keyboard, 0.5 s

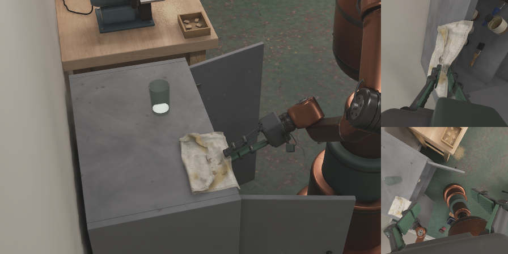R 166 851 1801, 0 100 0, 53 0 85, 138. L 98 1253 1275, -86 47 -20, 45 89 11, 22. Camera 2177, -2 67 75, 100 3 0

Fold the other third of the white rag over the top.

L> a3 r2 s2 l1 x1
